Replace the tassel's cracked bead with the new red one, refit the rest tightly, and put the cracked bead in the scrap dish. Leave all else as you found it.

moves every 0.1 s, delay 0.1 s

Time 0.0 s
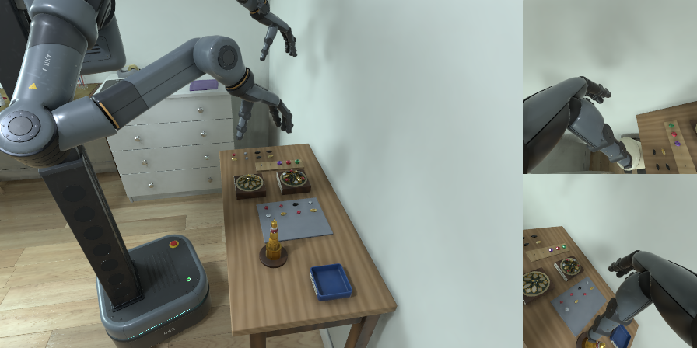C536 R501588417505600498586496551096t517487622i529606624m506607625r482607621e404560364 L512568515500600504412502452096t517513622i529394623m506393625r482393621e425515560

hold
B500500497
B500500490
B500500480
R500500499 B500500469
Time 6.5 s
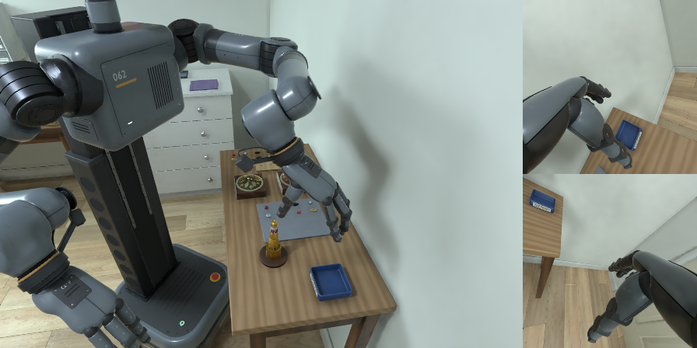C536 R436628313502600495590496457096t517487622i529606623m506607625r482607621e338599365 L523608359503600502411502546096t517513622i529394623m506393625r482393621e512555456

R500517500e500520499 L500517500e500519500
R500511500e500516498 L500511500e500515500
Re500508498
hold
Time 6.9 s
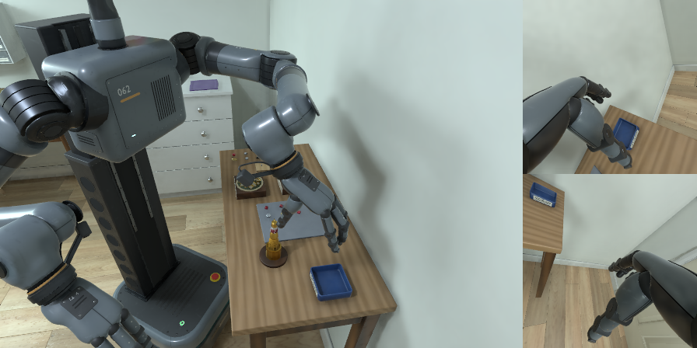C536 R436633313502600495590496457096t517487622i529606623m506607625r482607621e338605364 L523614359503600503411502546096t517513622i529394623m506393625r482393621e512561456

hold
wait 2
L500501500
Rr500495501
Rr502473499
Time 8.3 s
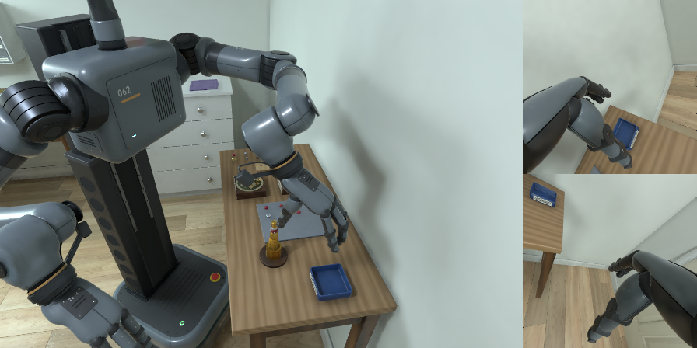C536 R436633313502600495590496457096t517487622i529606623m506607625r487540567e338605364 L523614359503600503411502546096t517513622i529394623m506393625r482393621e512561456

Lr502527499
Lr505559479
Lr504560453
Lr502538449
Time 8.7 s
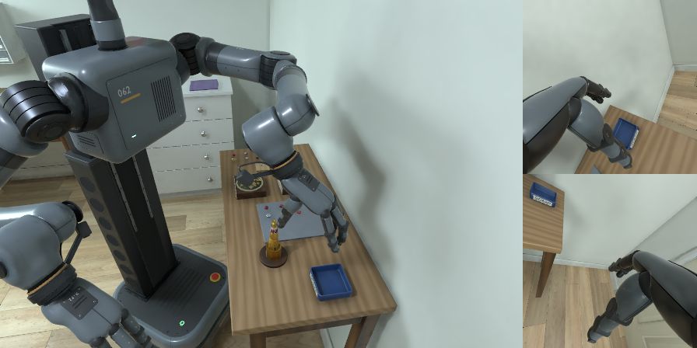C536 R436633313502600495590496457096t517487622i529606623m506607625r487540567e338605364 L523614359503600503411502546096t517513622i529394623m506393625r487449602e512561456

hold
Lr500501487
Lr500500496
R504500503502498499500t500504501i500496501m500496500 L498501505500499500500t500496501i500504501m500504500
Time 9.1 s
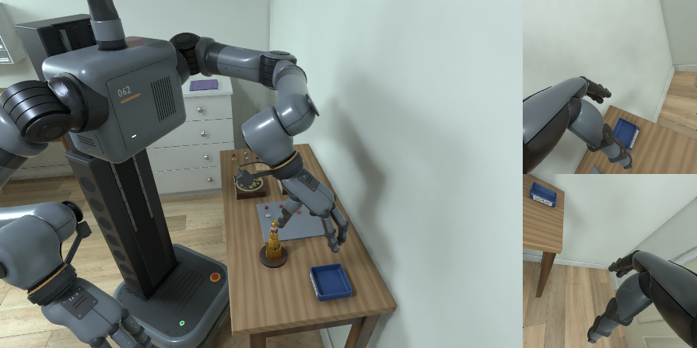C536 R436633313502600495590496457096t517487622i529606623m506607625r487540567e338605364 L523614359503600503411502546096t517513622i529394623m506393625r487460568e512561456

R514501509506494497500t500510502i499491501m500490500 L493505516500498500500t500490502i499509501m500510500
R524502515510491496500t500511502i499489501m500488500 L488509529500497500500t500489502i499511501m500512500
R532502519512490495500t500511501i499488500m500488500 L484512540t500489501i499512500m500512500
R536502521514491495500t500511500i499488500m500488500 L481513544t500489500i499512500m500512500
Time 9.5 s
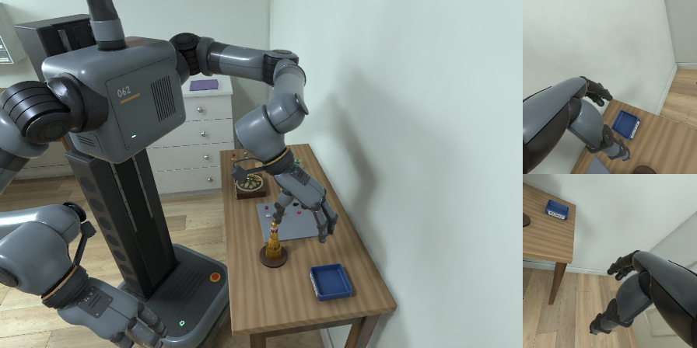C536 R446634319507599508594496467079t517498624i528594625m506595625r487540567e343607358 L518617370504600502410502543080t517502624i528406625m506405625r487460567e515562465

R538502522515492495500t500510500i499489500m500488500 L480513543t500491500i499512500m500512500
R537503522516492495500t500510500i500495500m500490500 L482512538t500490500i499512500m500512500
R536504521516491496500t500504500i500495500m500495500 L486512531t500489500i499512500m500512500
R537505521515491496500t500503500m500497500 L489511523t500490500i499512500m500512500
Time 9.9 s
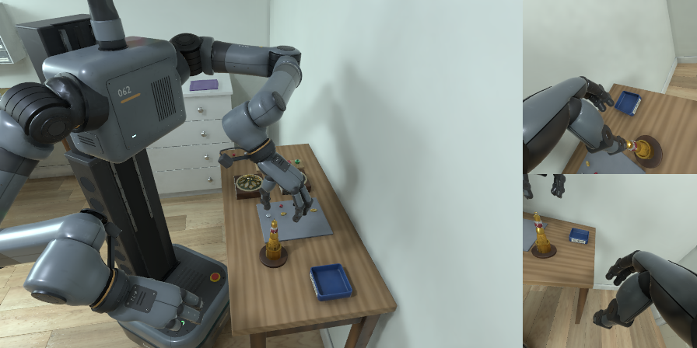C536 R463636330511594533598496479057t517510624i527584625m506583625r487540567e355611350 L511622387504600502410502543053t517490624i526421625m506420625r487460567e518563479

R538505521516492497500t500502500 L493511516t500491500i499510500m500512500
R538504522516492497500t500503500 L496509509t500491500i499506500m500505500
R538504522516492498500t500503500i500498500m500497500 L498505504t500498500i500501500m500501500
R537504521516492499500t500499500i500499500m500499500 Lt500490498i499507499m500506498r500499498
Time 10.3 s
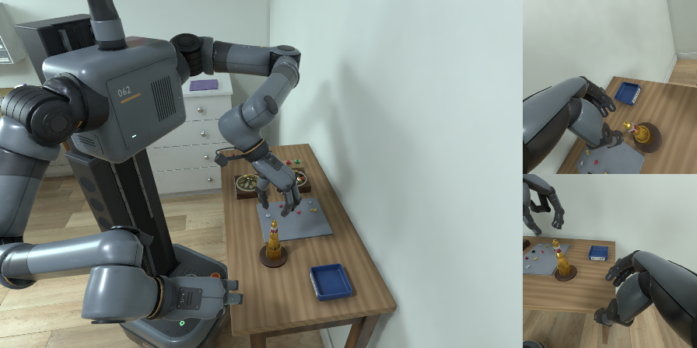C536 R480638341508583555600496491053t517512624i527581625m506581625r487540567e372616345 L508626391503600502410502543033t517480624i526430625m506429625r487460567e518564482

R537504521515492499500t500501500e543510499 Lt500497500i500501500m500502500r500500499
R537504522515492499500m500501500 Lt500493498i500503499m500503499r500500499
R538504523516492500500 Lt501486497i500505499m500506499r500500498
R538505523516492500500 Lt499500500i500498500m500499500r500500501
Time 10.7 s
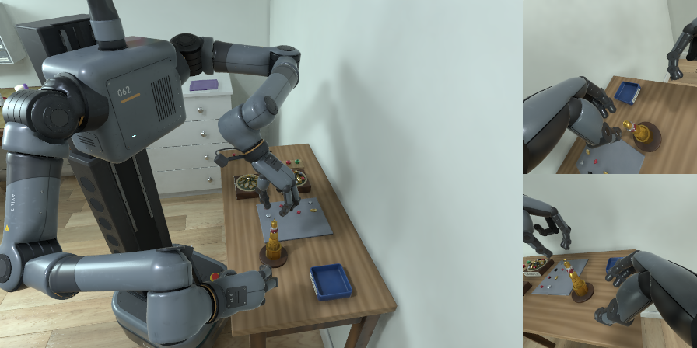C536 R496639352500567574600496503051t517513624i527581625m506581625r487540567e391619344 L508626391503600503410502543021t517472622i525434624m506433624r487460566e518564482

R537506523515492501500 Lt500503501m500498501r500500501
R533508524515492502500
R527511526515492502500
R519514526514492502500
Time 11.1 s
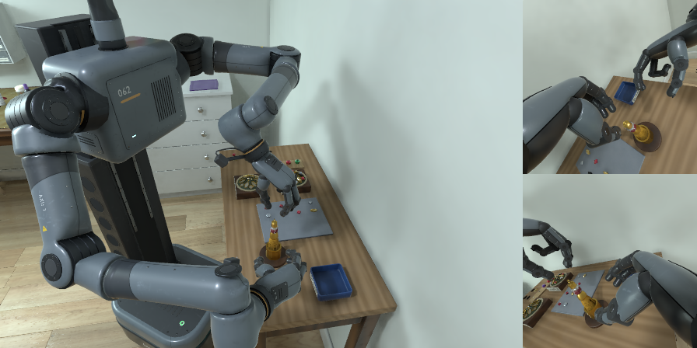C536 R511642364488547587599496516051t517513624i527581625m506581625r487540567e412618347 L509626391503600503410502543026t517474623i525431624m506432624r487460567e518564482

R511516524513493503500
R504515520510495503500
R500513515507497502500
R498509510505498501500
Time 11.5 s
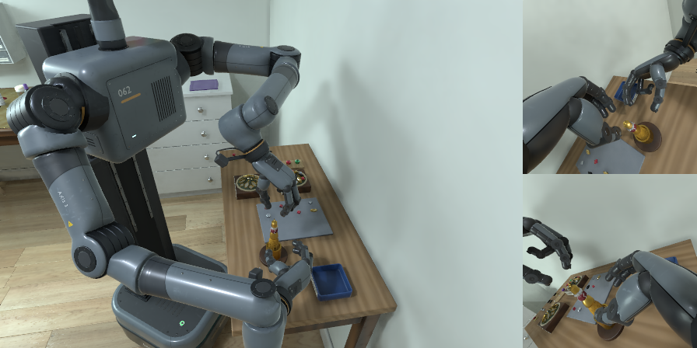C536 R513648373479532592597497524051t517513624i527581625m506581625r487540567e421618352 L509626391503600503410502543027t517474623i526431624m506432625r487460567e518564482

hold
hold
hold
hold
R497502508t500504500i500495500m500495500 L498508497e499507496
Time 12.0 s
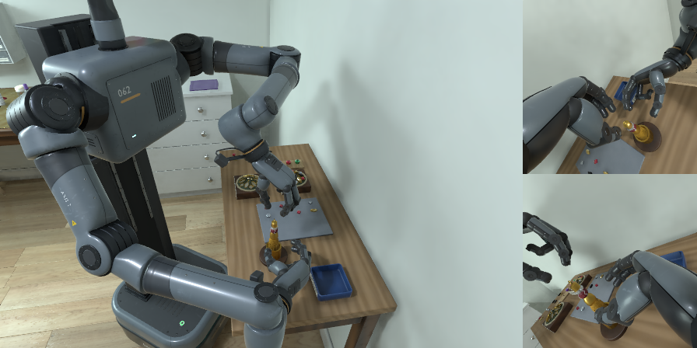C536 R513649374478530593597497524051t517513624i527581625m506581625r487540567e421618353 L508626391503600503410502543027t517474623i526431624m506432625r487460567e518564482

R494505516 L497516495e498513493
R492506520t500505500i500495500m500495500 L497520496
R492505520t500504500i500497500m500497500 L498519497
R494504517t500506499i500497499m500497499 L499515498
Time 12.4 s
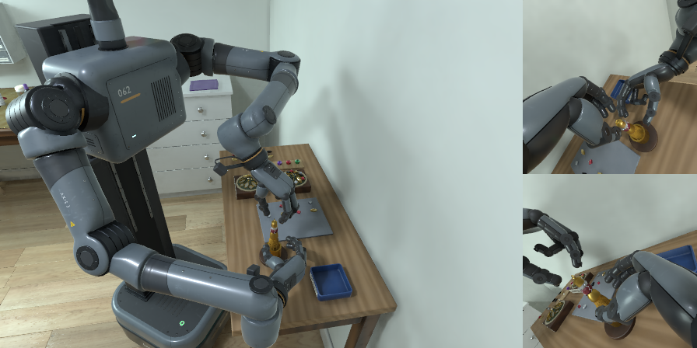C536 R510651381478530593597497524042t517517624i526576625m506576625r487540567e416622356 L507633390503600503410501543027t517474623i526431624m506432625r487460567e517569480

R496503513t499501500i500499500m500499500 L500512500
R499502507t500505499i500497500m500497500 L500507500
R499501502t500499500i500501500m500500501 L500502500
hold
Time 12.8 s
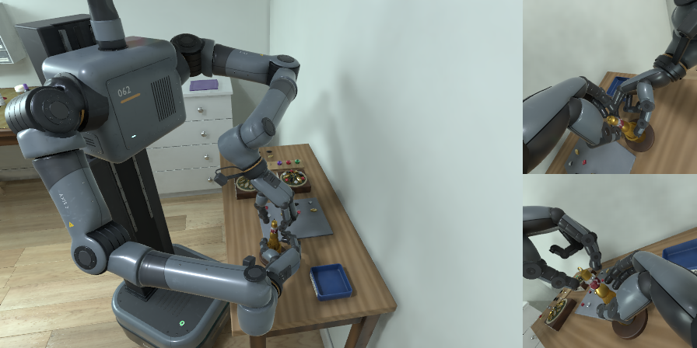C536 R509652386478530593597497524035t517521623i526573625m506573624r487540567e414623358 L507637389503600503410502543027t517474623i526431624m506432625r487460567e517570479

Ri500501500m500501500
Rt500502500i500498500m500496499 Lt500498500i500502500m500503500
Rt500505500i500496500m500494499 L500499500500498500500t500495500i500504500m500505500
Ri500496500m500495500 L500499500500496500500m500505500
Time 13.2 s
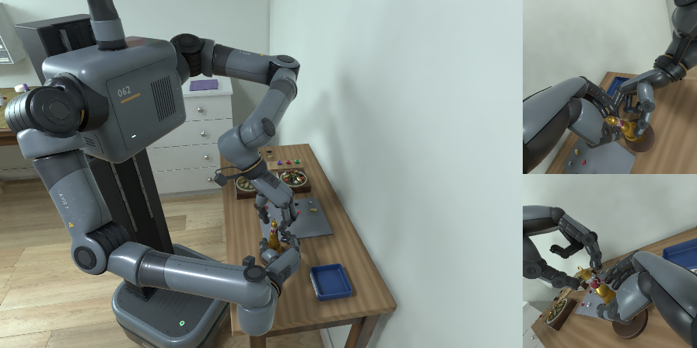C536 R508652386478530593597497524035t517521624i526573624m506572624r487540567e414623357 L507637389503600503410502543025t517474623i525432624m506433625r487460567e517570479

Rt500504500i500496500m500496500 Li500504500m500505500
Rt500504500i500496500m500496500 Lt500497500i500504500m500505500
Ri500496500m500495500 Lt500497500i500504500m500505500
Rt500504500i500496500m500495500 Lt500497500i500504500m500505500
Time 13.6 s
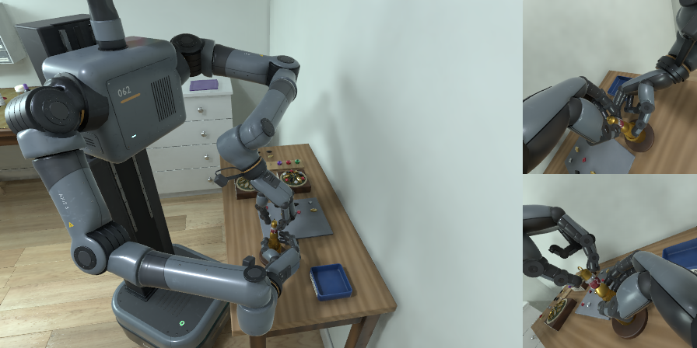C536 R509652386478530593597497524024t517526624i525568624m506566624r487540567e414623357 L507637389503600503408502540014t517469623i525437624m506439625r487460567e517570479

Rt500501500i500496500m500501500 Lt499496500i500504500m500505500
Rt500499500i500496500m500501500 Lt500501500i500504500m500505500
Ri500496500 Lt500502500i500505500m500505500
Ri500496500 Lt501495498i500502499m500503498
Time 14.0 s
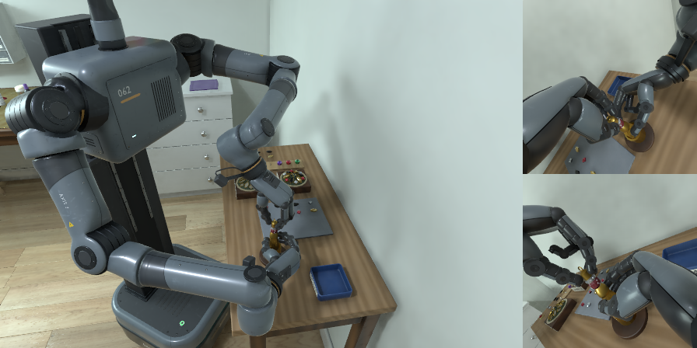C536 R509652386478530593597497524022t517526624i525564625m506566625r487540567e414623357 L507637389503600503408502540009t517468624i525441625m506445625r487460567e517570479

Rt500508498i500498499m500496498 Lt502480494i500506497m500506496r500500498
Rt501521494i499492497m500491496r500500497 L500500500500496500500t503468487i499511495m500510493r500500497
Rt502525492i499490496m500489495 L500499499500477500500t503467486i499515494m500513493
Ri499488496m500489496r500500497 L500499499500458500500t503470486m500514492r500500497e493505462
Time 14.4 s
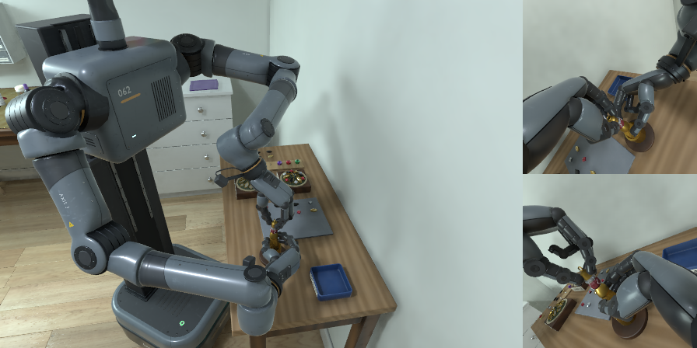C536 R509652386478530593597497524018t517529623i525563624m506565624r487540565e414623357 L507637389503600503406502533004t517464623i525441624m506446624r487460564e516571475

Rt502524491i499486495m500487495r500500497 L499500499500449500500i499516493m500515492r500500497e491491453
R500500500t503527489i499485494m500486494r500500497 L499500499500447500500e489478451
Rt503529489i499484494m500485494r500500497 L500499499501447500500t506471486r500500497e486475454
Rr500500497 L501499500501447500500e484479460
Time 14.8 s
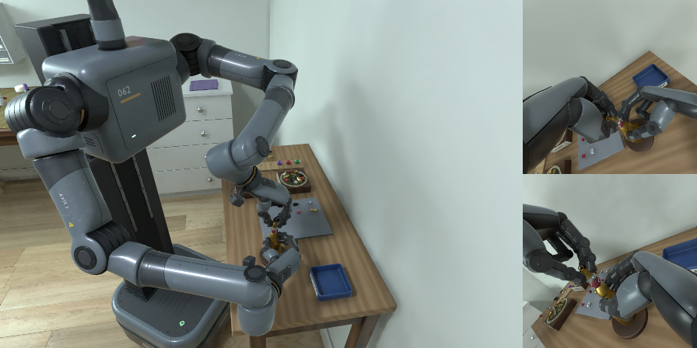C536 R509652386478530593597497524017t517530623i525563624m506565624r487540561e415623357 L505637387500600504408502460004t515464623i524442624m506445624r487460561e511565455

Rt503529488 L501499500500447500500e484481467
Rr500501497 L501499500500446500500r500499498e484483472
L501499500500446500500t505473487i498518492m500510494r500499498e486489479
L502499501499447500500t506472487i498522491m500501500r500499498e491496486
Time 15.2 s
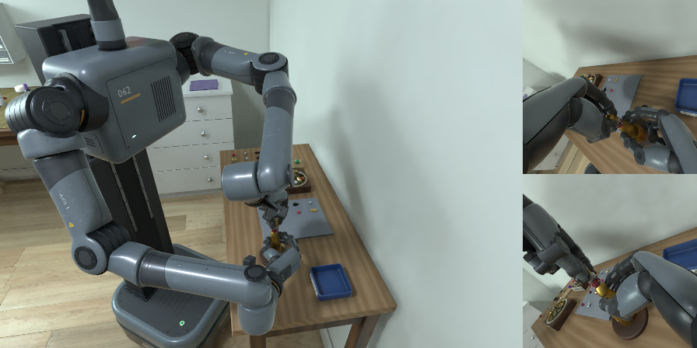C536 R509652386478530593597497524017t518530623i525563624m506565624r487541558e414623358 L505637384497600503466502406000t516461622i525440625m506456619r487459559e504558442

Rr500501499e501499499 L502499501499447500500t505474488i498521492m500504498r500499498
L501499501500447501500
L501500502500447501500
L501500501499447500500t505473488i498523491m500506497r500499500
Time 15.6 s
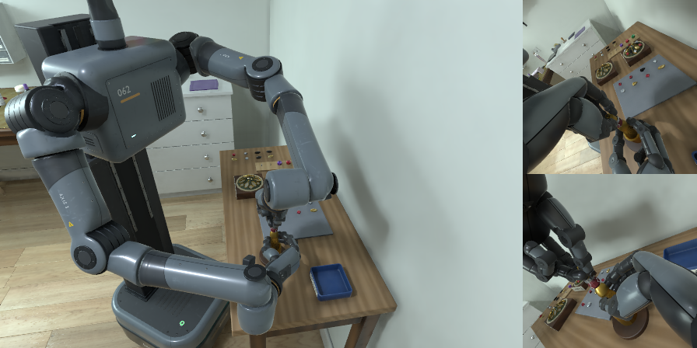C536 R508652386478530593597497524017t517530623i525563624m506565624r487542557e414623357 L507637382496600500543502410000t516460622i525439625m506457619r487458557e504565443

L500500501499446500500
L499500502499446501500
L500500502499447501500t506471487i498524490e520507543
L500500501500447501500
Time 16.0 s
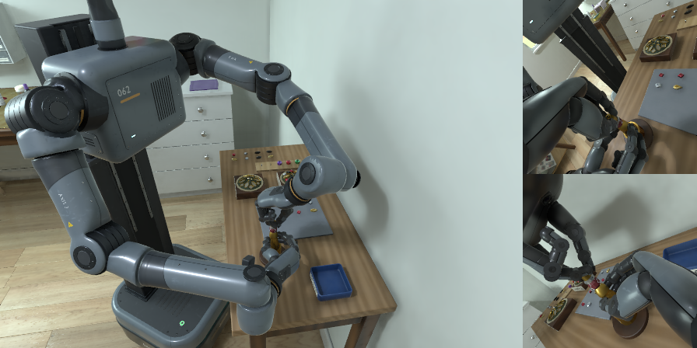C536 R508652386478530593597497524017t517530623i525562624m506565624r487542557e414623357 L510637382498600497595501469000t516461623i525440625m506458619r486457557e512569458

L499500501499446501500e514510554
L499500501499446501500
L500500501499447500500
L499501499499451500500t503475486i499516493m500502499
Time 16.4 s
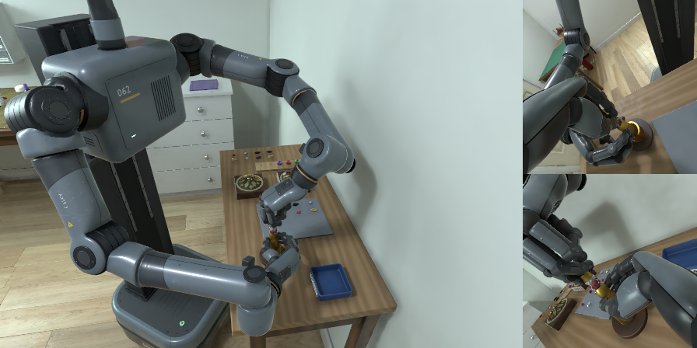C536 R508652385478530593597497524017t516529623i525561624m506564624r487542557e414623357 L512636385501600497588501547000t519454621i524446624m506462616r486457557e517571480

L498501498498469501500m500500502
L498501497498489501500t503478488m500499502
Lm500500501
Rt505532487i499488495r500501500 Li499515493
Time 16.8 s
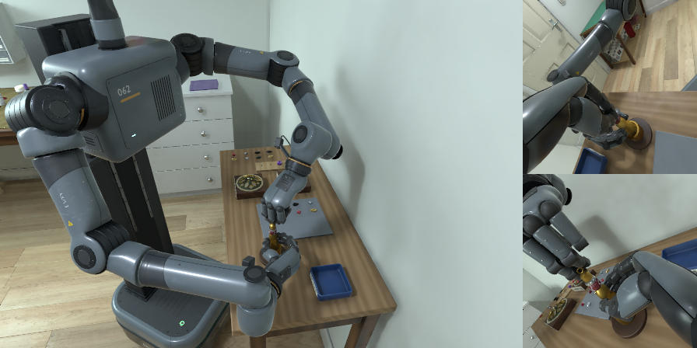C536 R508651385478530593597497524017t516529623i525560623m506563624r487542557e415623357 L513636387502600497565501576000t517452620i524448624m506464616r486457557e517569488

hold
L498499497t503488494i499508496m500493504r500501502
L499497497t501508501i501495500m500484506r500501505
L499494497t500522504i501489501m500473508r500502509
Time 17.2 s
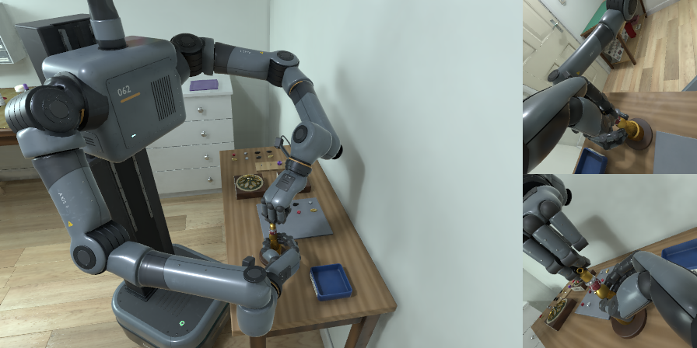C536 R508652385478530593597497524017t517529623i525560623m506563624r486543557e414623357 L513636387502600497565502576000t517451620i524448623m506463617r487458558e517569488

L498491497t500523504i501485502m500472508
L497490496i501486501m500470508r500501505
L495487494499503500500i501486501m500471508
L493486492499521501500i501487501m500468508
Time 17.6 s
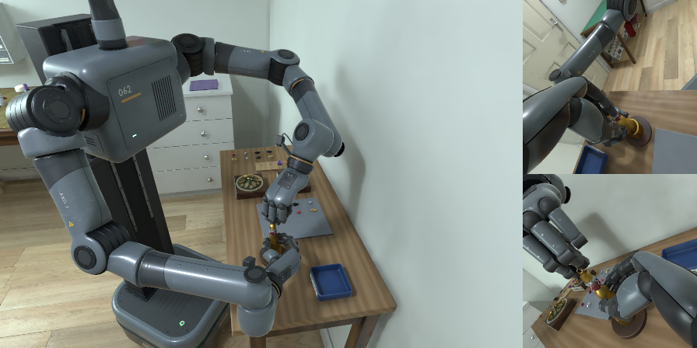C536 R509652385478530593597497524017t517528623i525559623m506563623r486543557e414623357 L514635388502600498565500576012t517473624i525439624m506450618r487460566e517568488

L492486491499540501500i501488501m500465508
R500501502i499490497m500489495 L489486490498550502500i501489501m500465507
L486486491499552503500i501489501m500467505
L486486494499552503500i501487501m500473504
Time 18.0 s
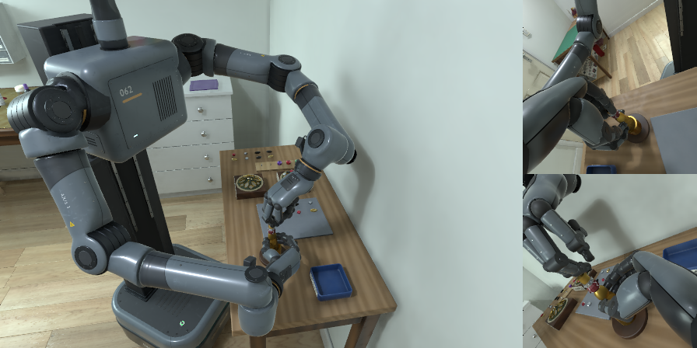C536 R509652385477529593597497525017t517527623i525558623m506562623r486543557e414623357 L516635385502600497596499529023t517474624i525436624m506434622r487460566e516570470

R501500501 L485486497500552503500i501486502m500473505
L485486499501553503500i501485501m500472505
R500500499 L484487501502553504500
Ri499489496m500489495 L485487505503553503500i502484502m500471506
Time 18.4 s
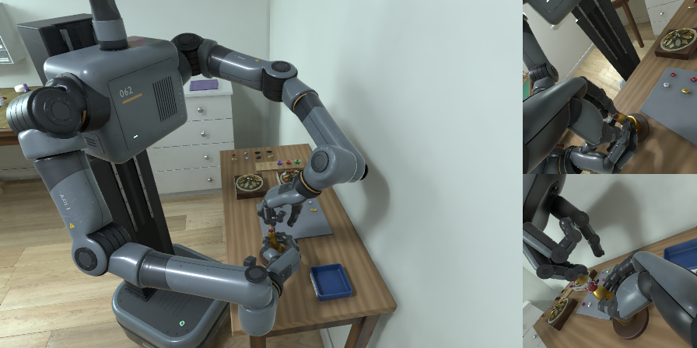C536 R509652386477529593597497525017t518527624i525559624m506562623r486543557e414623358 L513635380500600495589498455023t517475624i525436624m506434622r487460566e509566450

L487487508503552503500i502482502m500470506e487479474
R500500499 L489487510504552502500i502481502m500469507e489471480
L491487512505551501500i502480502m500468507e492467488
R500500498498500500500t501531487i499486494m500487494 L494487515505551500500i502479502m500467507e495468493
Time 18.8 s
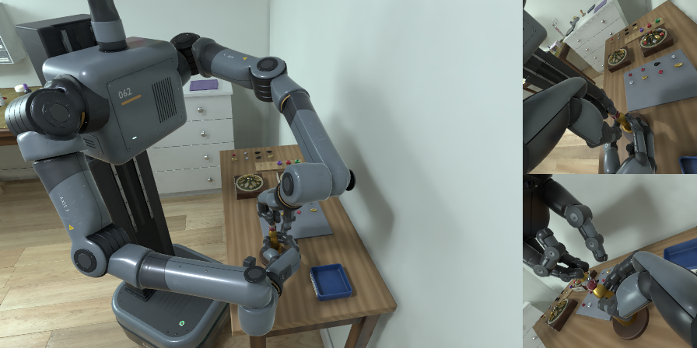C536 R509652386477528593597496525016t519529623i525560624m506563624r486543557e414624358 L508635378497600496533497406023t517475624i525437624m506435622r487460566e503557441

R500500499 L497487516505550499500i502478502
R498497505500500500500 L499498506499496500500t500499500m500468507 B500500500
Rt501529488i499484493m500485493 L503498506i502477501m500469506
R500498504500500500500
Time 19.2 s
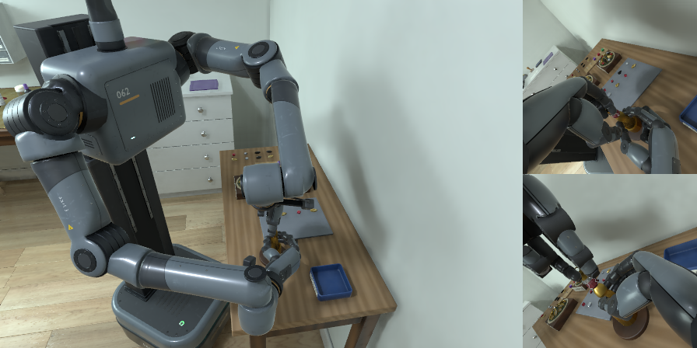C536 R508652386478529593597496524016t518530623i525562625m506564624r486543557e414624358 L505634377495600493507493400027t517474624i525432625m506430625r487460566e503555440

Lm500475504
hold
Lm500477505
Li502484501m500478505
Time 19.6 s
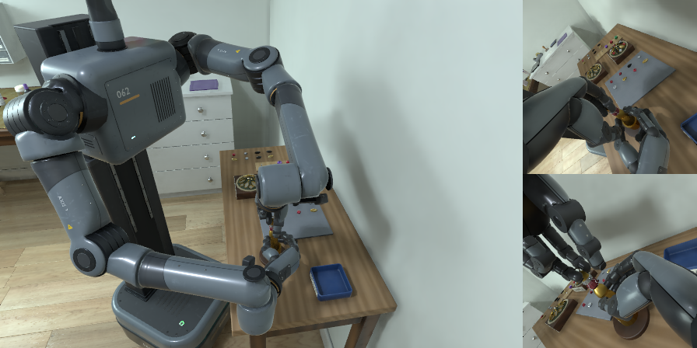C536 R508652386478529593597496524016t519530623i525561624m506563624r486543557e414624358 L505634377495600494508494400028t517474624i526431625m506429625r487460566e503555440

Lm500479505
Lm500480505
Li501484500m500481505
L500499510503499498500i501485500m500481505
L500499505507500497500m500482506
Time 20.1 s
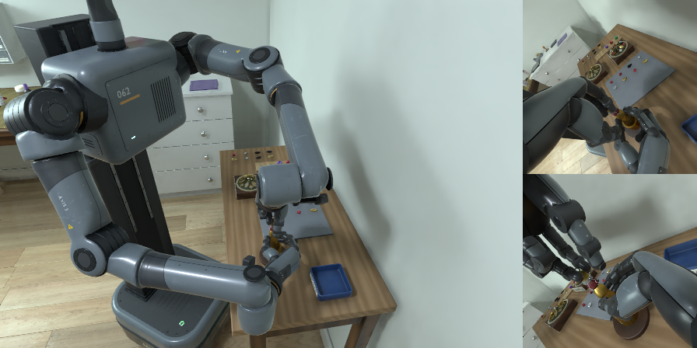C536 R508652386478529593597496524016t519530623i525561624m506563624r486543557e414624358 L505634377495600494508495400027t517474624i526431625m506430625r487460566e502555439

L501499501510500497500m500483506
L501497498m500484505
L501495499503500498500i501489501m500486503
L502493500i501492501m500492501
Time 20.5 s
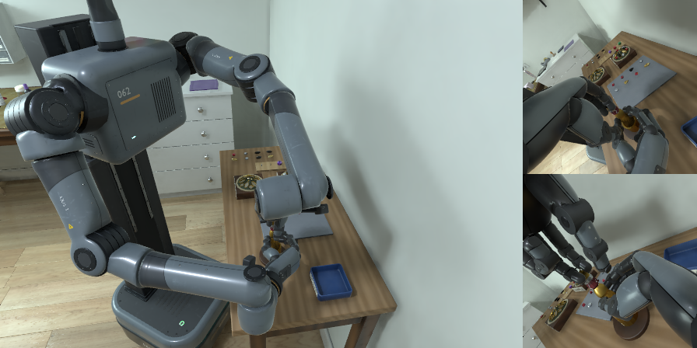C536 R509652386477529593597496525016t519530623i525562624m506563624r486543557e414624358 L506635375496600503508503400034t517474624i526425625m506422629r487460566e496559432

L502491501i500496501m500496500
L501487501i500499500m500499500
R498499503 L501484502i500501500m500502499
L500485503i500504500m500506498
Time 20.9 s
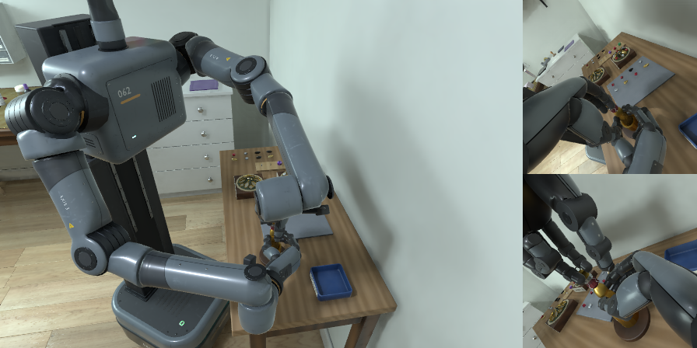C536 R509650387477529593597496525016t520530623i525561624m506563623r486543557e414623358 L506633374498600503509503400038t517474624i526422626m506418630r487460566e495557432

L499492502i499508499m500512496
L500496501i499509499m500511496
Lm500508497
hold
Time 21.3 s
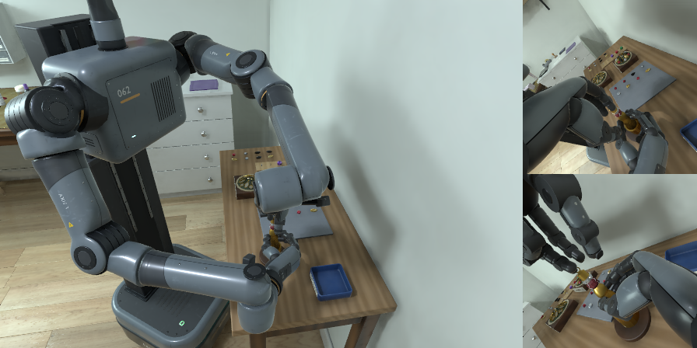C536 R509651386478529593597496524016t519529623i525561624m506563623r486543557e414624358 L506629375498600504508504400027t517474624i526430625m506430625r487460566e496556432

hold
R499501503
L500500501
Rt500529489
R499501503 L500500501e496492496
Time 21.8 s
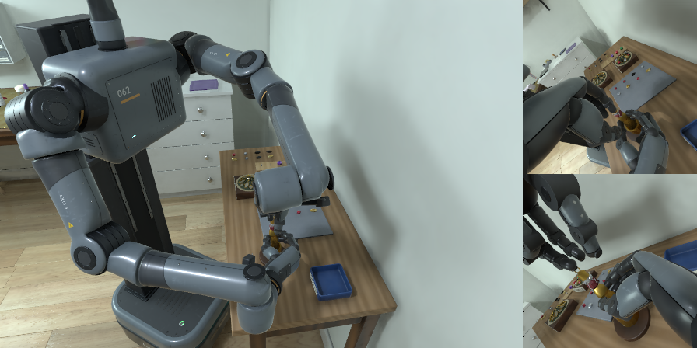C536 R509651386478529593597496524016t519529623i525561624m506563623r486543557e414624358 L506629375498600504508504400025t517474624i525432625m506432625r487460566e496556432

Le494488495
Le492481493
Le493485494
hold
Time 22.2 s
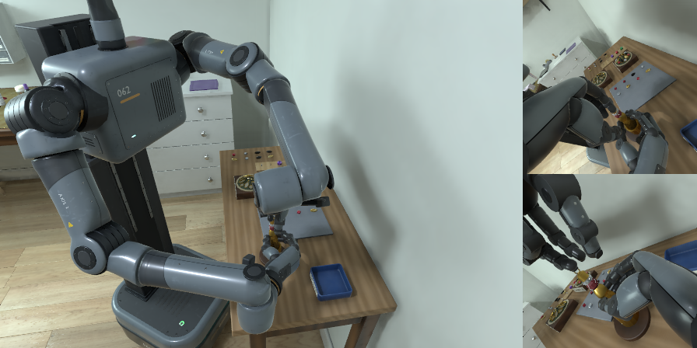C536 R508651386478529593597496524016t518529623i525561624m506563623r486543557e414623358 L506629375498600504508504400025t517474624i525432625m506432625r487460566e493550430

hold
hold
R499501503499500500500t500522493i499490496m500490496 L500499502499507501500
Rt500507498i500497499m500497499 L500499503498515502500
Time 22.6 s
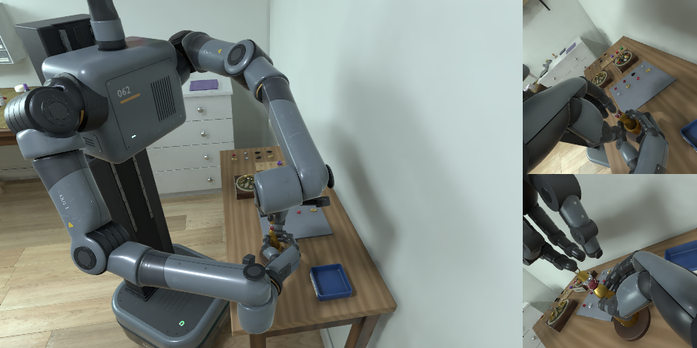C536 R509651386478530593597496524016t518529623i525561624m506563623r486543557e414624358 L506629375497600503504504400025t517474624i525432625m506432625r487460566e494549431

R499501503499499501500t500499500i500501500m500501500 L500499504498518501500e502482505
Rt500499500i500502500m500501500 L500499504499518500500e500482504
R499502502500500500500t500499500i500502500m500502500 L500499503500518500500
Rt500498500i500503500m500503500 L500499503500518500500
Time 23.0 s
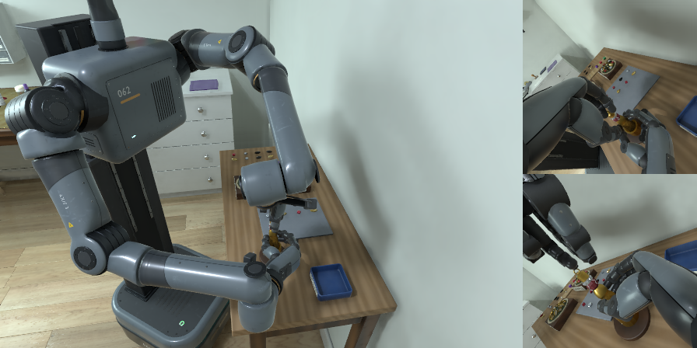C536 R509651386477530593597497525021t519526624i525563624m506564623r486543557e414623357 L505629377497600502476502403025t517474624i525432625m506432625r487460566e494542432

R499503501t499494500i501507501m500507501r500499502 L500499504500518500500
Rt499491500i501509501m500511501r500499505 L500499503500518500500
R500501499t499494500i501508501m500508501r500499505 L500499503500517500500
R500500499m500503501r500499505 L500499503500517500500
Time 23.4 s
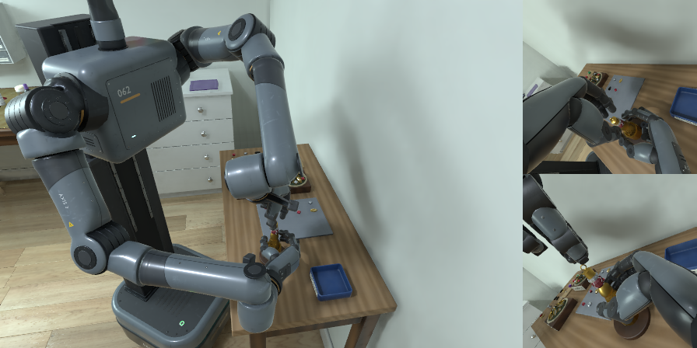C536 R508652387477530593597497525037t518519624i526571625m506574624r487542561e414623358 L505629380498600503451502413025t517474624i525432625m506432625r487460566e495536435

Rt499500500i500503500r500499505 L500499503500518500500
Rr500499504 L500499503500518500500
Rr500499503 L500499503500517500500
L500499503500517500500
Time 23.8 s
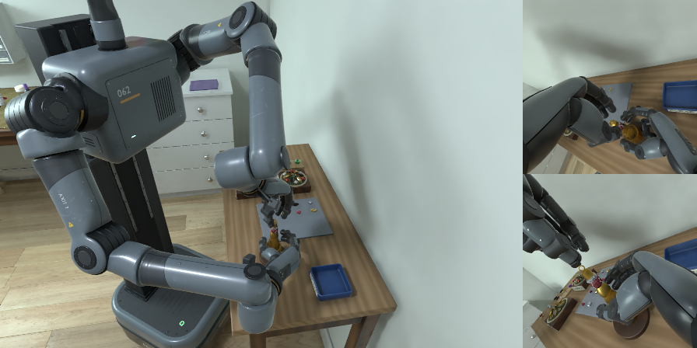C536 R508652387477530593597497525038t517519624i526574625m506574625r487540566e414623358 L505628382499600504429502429025t517474624i525432625m506432625r487460566e495531438

L500500503500518500500
L500500503500518500500
L500499503500518500500
L499499503500518500500e499488507
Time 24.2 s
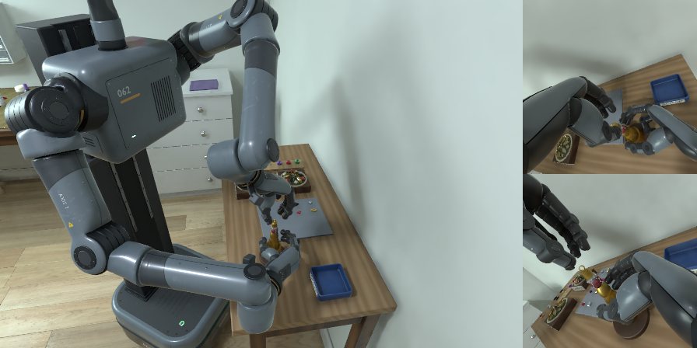C536 R508652386477530593597497525038t517519624i526574625m506574625r487540566e414623358 L506628384500600504412502452025t517474624i525432625m506432625r487460566e496526442

L500499502500518500500
L500499503500517500500
L500499503500517500500
L500499503500518500500
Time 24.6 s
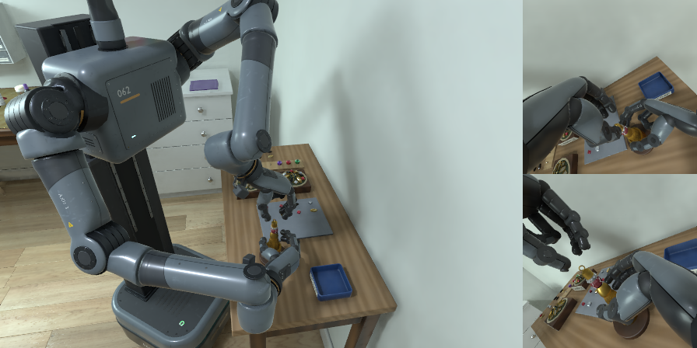C536 R508652386477530593597497525038t517519624i526574625m506574625r487540566e414624358 L506628386501600504403502477025t517474624i525432625m506432625r487460566e497521446

L500500504500518500500
L500500504500518500500
L500499503500517500500
L501499503500517500500
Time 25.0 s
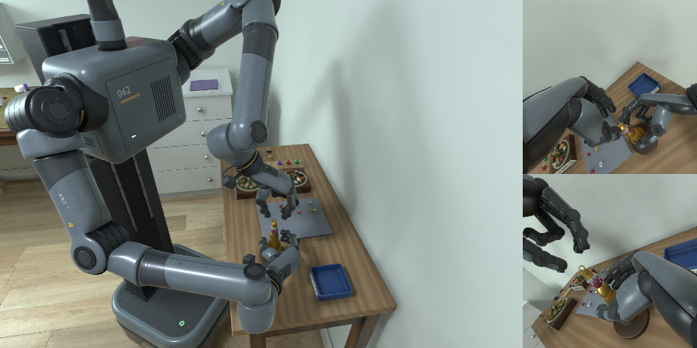C536 R508652386477530593597497525038t517519624i526574625m506574625r487540566e414624358 L507628388502600504400502504025t517474624i525432625m506432625r487460566e498518451

L501500503500518500500
L500500503500518500500
L499499503500517500500
L499499503500517500500e502493513
